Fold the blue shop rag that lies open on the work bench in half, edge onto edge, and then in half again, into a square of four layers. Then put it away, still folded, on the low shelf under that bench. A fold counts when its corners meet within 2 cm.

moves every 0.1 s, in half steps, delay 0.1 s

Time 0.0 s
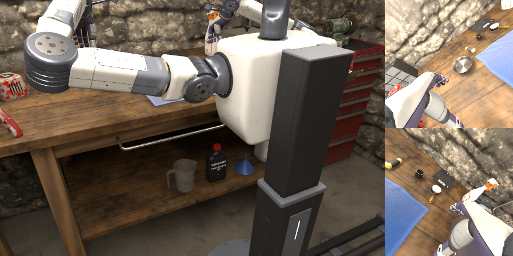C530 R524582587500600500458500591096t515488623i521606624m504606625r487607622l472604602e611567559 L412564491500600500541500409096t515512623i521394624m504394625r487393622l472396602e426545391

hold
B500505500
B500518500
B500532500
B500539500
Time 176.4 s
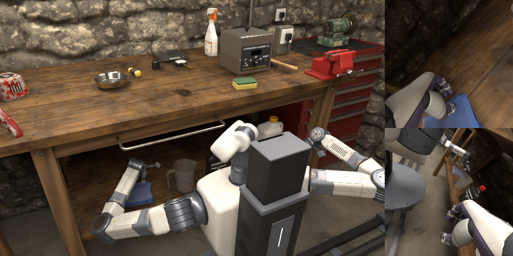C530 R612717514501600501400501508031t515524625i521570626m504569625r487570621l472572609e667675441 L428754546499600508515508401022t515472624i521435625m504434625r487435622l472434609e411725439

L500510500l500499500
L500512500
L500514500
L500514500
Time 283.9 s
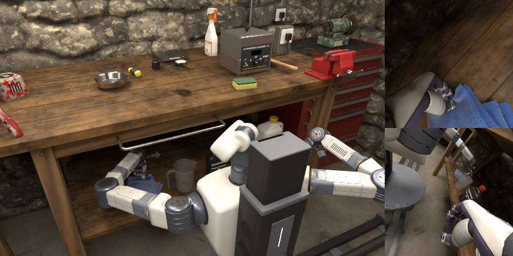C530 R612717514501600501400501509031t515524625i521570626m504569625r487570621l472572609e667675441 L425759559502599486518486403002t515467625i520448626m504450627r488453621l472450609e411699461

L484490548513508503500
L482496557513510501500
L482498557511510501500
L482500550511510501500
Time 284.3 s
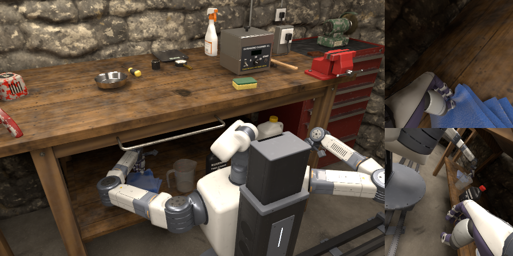C530 R612717514501600501400501509031t515524625i521570626m504569625r487570621l472572609e667675441 L422757569501600495511495401002t515466625i520448626m504450627r488453621l472450609e413700465

L487500537509508502500
L492500523504506501500
L495500512
hold
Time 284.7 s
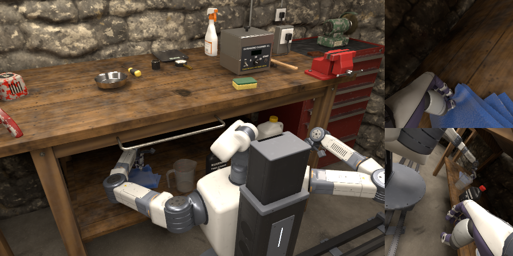C530 R612717514501600501400501508031t515524625i521570626m504569625r487570621l472572609e667675441 L419757577500600500505500400002t515466625i520447626m504450627r488453621l472450609e418701471

L501500502
hold
hold
hold
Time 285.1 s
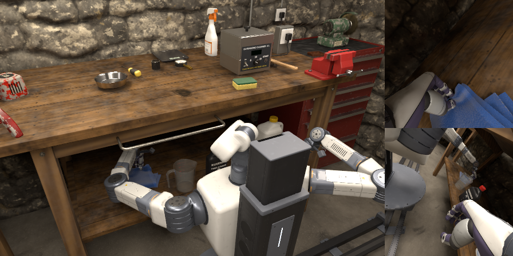C530 R612717514501600501400501508031t515524625i521570626m504569625r487570621l472572609e667675441 L419757578500600500505500400002t515466625i520447626m504450627r488453621l472450609e418701472

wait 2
L501484496502502499500
L503466489506504500500e481482482
L507452480508504500500
L508448469508504500500
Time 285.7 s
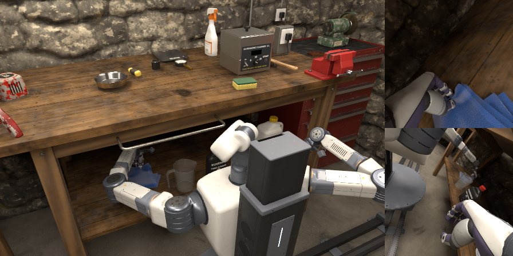C530 R612717514501600501400501508031t515524625i521570626m504569625r487570621l472572609e667675441 L419754577500600502504502400002t515466625i520447626m504450627r488453621l472450609e416700470

L510446454510506499500
L510446444512508499500t502475491
L509452433512508499500
L510462429510508499500
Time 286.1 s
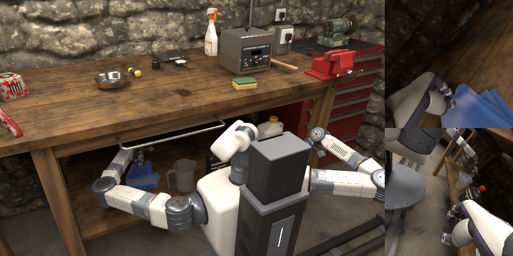C530 R612717514501600501400501508031t515524625i521570626m504569625r487570621l472572609e667675441 L421742568500600509500509400002t515465625i520447626m504450627r488453621l472450609e409696458

L510472423510508499500e469490413
L510478421510508499500e473486416
L507482419508506498500
L508490421506506498500
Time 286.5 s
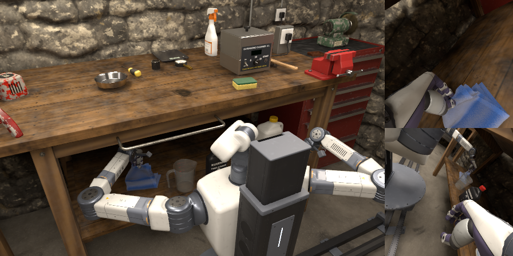C530 R612717514501600501400501509031t515524625i521570626m504569625r487570621l472572609e667676441 L423736553501598518494518402002t515465625i520446626m504449627r488453621l472450609e402694440

L506496420504506499500
L506500420
L505500432
L505502447
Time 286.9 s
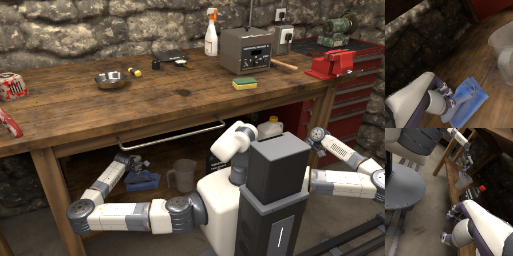C530 R612717514501600501400501509031t515524625i521570626m504569625r487570621l472572609e667676441 L425734536502598521491521403002t516465625i520446627m504449627r488453621l472450609e400693423

L502502470
hold
hold
hold
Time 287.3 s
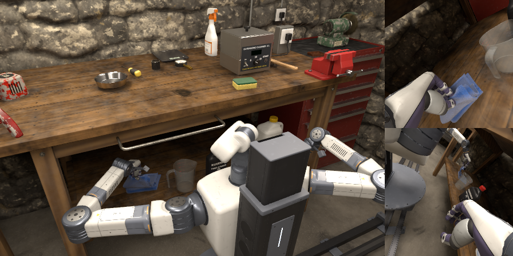C530 R612717514501600501400501509031t515524625i521570626m504569625r487570621l472572609e667676441 L425734529502598521491521403002t516465625i520446627m504449627r488453621l472450609e400692416

hold
hold
hold
hold
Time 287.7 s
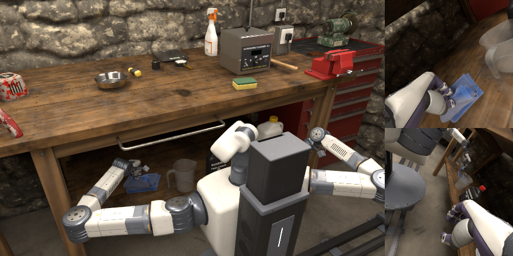C530 R612717514501600501400501509031t515524625i521570626m504569625r487570621l472572609e667676441 L425734529502598521491521403002t516465625i520446627m504449627r488453621l472450609e400692416

hold
L501502479502502499500
L501506458
L502514437500504500500
L504522429
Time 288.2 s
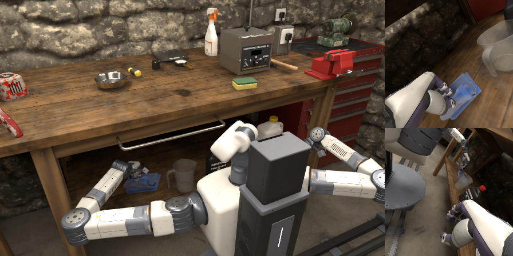C530 R612717514501600501400501508031t515524625i521570626m504569625r487570621l472572609e667676441 L425735525502598521490521403002t516465625i520446627m504449627r488453621l472450609e400692411

L500532423498504499500
L499540426498506501500
L497548433496508501500
L494552438496508501500
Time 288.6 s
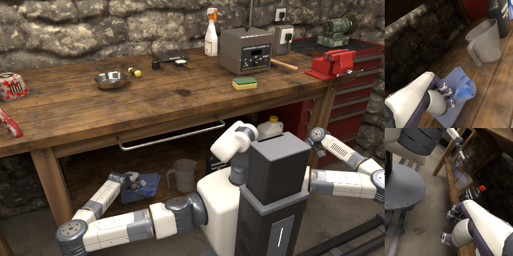C530 R612717514501600501400501509031t515524625i521570626m504569625r487570621l472572609e667676441 L426741510503598520487520403002t516465625i520446627m504449627r488453621l472450609e403690397

L493550450496506499500
L492546461498504499500
L492540471498504501500
L492534477498504501500
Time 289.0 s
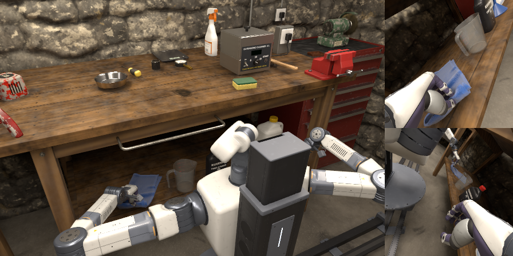C530 R612717514501600501400501509031t515524625i521570626m504569625r487570621l472572609e667676441 L424751499504598518482518403002t516465625i520446627m504449627r488453621l472450609e406688388

L494520487
hold
hold
hold
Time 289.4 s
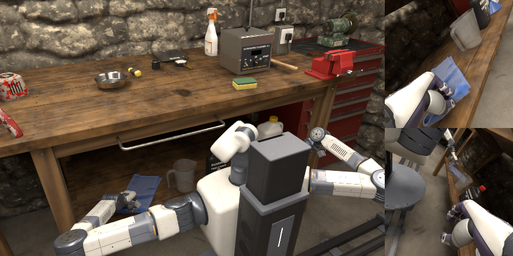C530 R612717514501600501400501509031t515524625i521570626m504569625r487570621l472572609e667676441 L423756496504599517481517403002t516465625i520446627m504450627r488453621l472450609e406688387

L502506501
L502512501498500501500
L501514502496500501500
L501512502494500502500
Lt501484494i500508497m500503497r499494501l499495501
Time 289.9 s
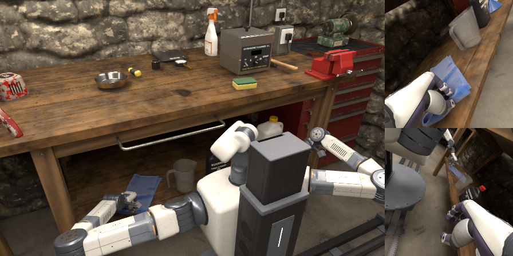C530 R612717514501600501400501509031t515524625i521570626m504569625r487570621l472572609e667676441 L423758496503599516480516403002t516465625i520446627m504450627r488453621l472450609e406688388

Lt499499498i501494499m500489500r499487501l499488501
Lt499510499i501486499m500486499r500482501l500481501
Lt499512500i500485499m501483499r500482501l500486500
Lt499513500i500488499m501488498r501490499l501493499
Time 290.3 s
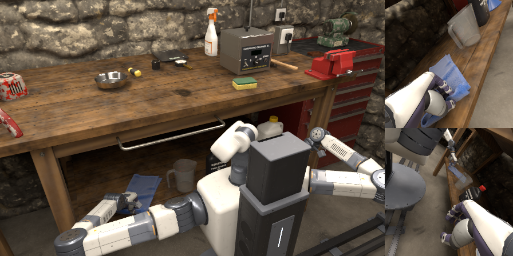C530 R612717514501600501400501508031t515524625i521570626m504569625r487570621l472572609e667676441 L424759496503599514480514403010t516466624i521440626m503441627r487441622l471439610e405689389

Lt500505500i500496500m500494499r500495499l501495499
Lt500501500m500499500
Lr500499500
L500500500496500501500t500499500
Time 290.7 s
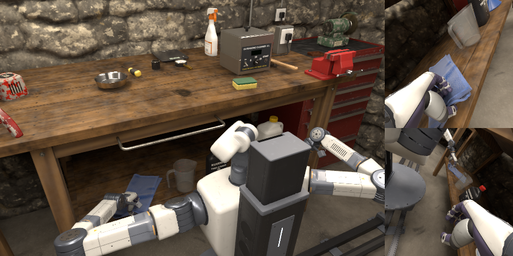C530 R612717514501600501400501508031t515524625i521570626m504569625r487570621l472572609e667676441 L424759496503599514480514403032t515477624i521430626m504430625r487431622l472429609e405689389

L500500500492500502500
L501500498485500504500
L503502489478500504500
L502500477474500505500
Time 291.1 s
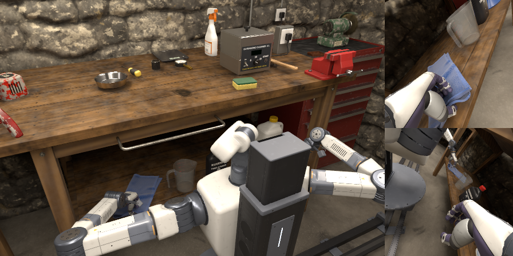C530 R612717514501600501400501508031t515524625i521570626m504569625r487570621l472572609e667676441 L424759495501600508480508402031t515476624i521430626m504430625r487431622l472429609e405689391

L501500467474500505500
L499500459481500505500
L496500455486500504500
L494496460492500500500
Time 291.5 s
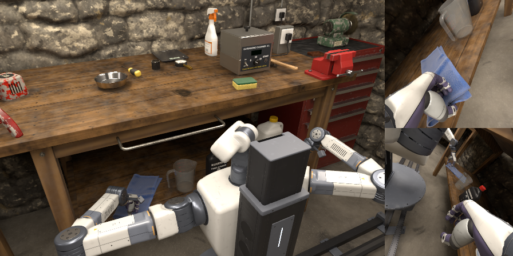C530 R612717514501600501400501508031t515524625i521570626m504569625r487570621l472572609e667676441 L424759488498600491480491402031t515476624i521430626m504430625r487431622l472429609e405689391

L494488470494502500500
L498468484500500500500
L499446496504500499500
L504436514510500497500
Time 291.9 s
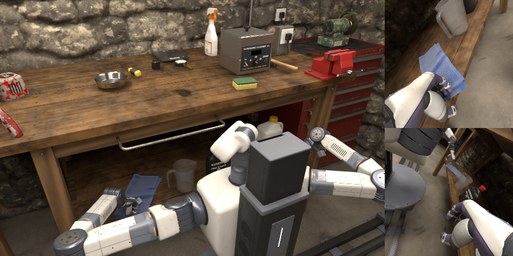C530 R612717514501600501400501509031t515524625i521570626m504569625r487570621l472572609e667676441 L423756482497599488480487403031t515476624i521430626m504430625r487431622l472429609e407686385

L508438531512500497500
L511448541512500499500
L509460541512500499500
L507472533510500497500
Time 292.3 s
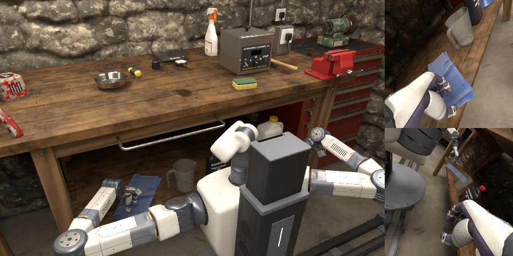C530 R612717514501600501400501509031t515524625i521570626m504569625r487570621l472572609e667676441 L424743487499600495480495402031t515476624i521430626m504430625r487431622l472429609e407686385

L507480525508500498500
L504490514
hold
L500500500
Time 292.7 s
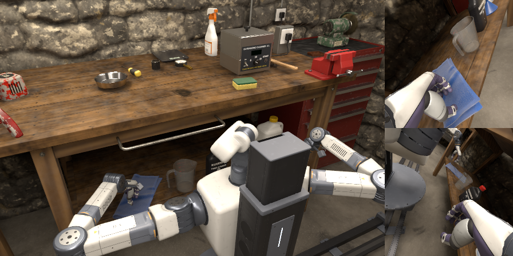C530 R612717514501600501400501508031t515524625i521570626m504569625r487570621l472572609e667676441 L425739493500600501480500402031t515476624i521430626m504430625r487431622l472429609e406687388

hold
L501500504
L507502525
L513504550e479512553
L521504577e473514586
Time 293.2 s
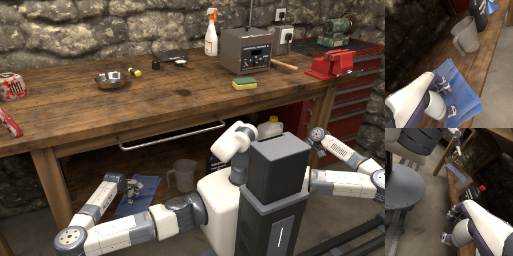C530 R612717514501600501400501508031t515524625i521570626m504569625r487570621l472572609e667676441 L426739495500600501480501402031t515476624i521430626m504430625r487431622l472429609e405687390

L525504593500498500500
L527506600
L527508600
L527508600500498500500
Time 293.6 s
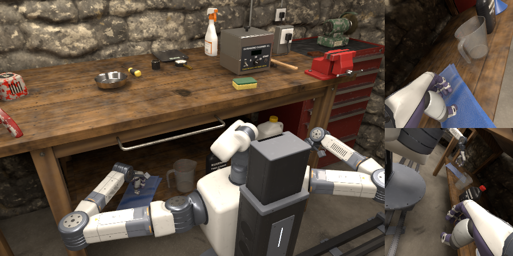C530 R612717514502600501400501508031t515524625i521570626m504569625r487570621l472572609e667675441 L431740513500600500481500402031t515476624i521430626m504430625r487431622l472429609e400691410

L527508602
L525512601
L525516601e517508601
L524524599e524512597
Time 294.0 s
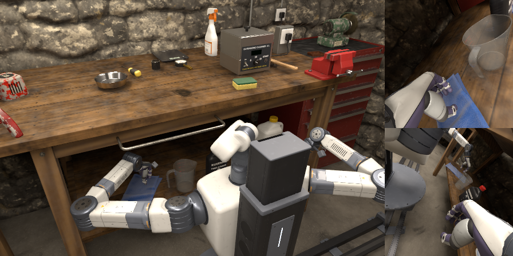C530 R612717514502600501400501508031t515524625i521570626m504569625r487570621l472572609e667675441 L436742534500600500482500402031t515476624i521430626m504430625r487431622l472429609e401696433

L521526596e528514588
L516530585
L513528571
L510520553
